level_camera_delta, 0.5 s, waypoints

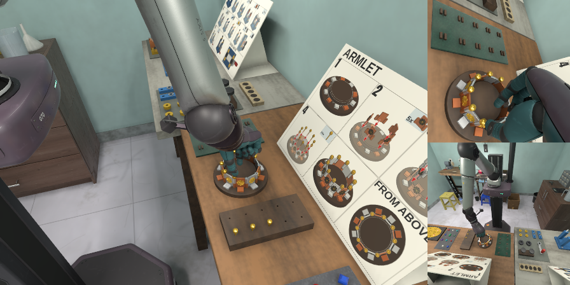R 24 461 462, 10 99 -4, 35 0 94, 10, tips 16 29 124, 15 65 126, 7 44 74, -10 40 66, -22 39 60. Base. Camera 525, -4 64 77, 100 7 0

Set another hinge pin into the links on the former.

R553497380501435499501t499500500i500500500m500500500r500500499l501500500 B500500500
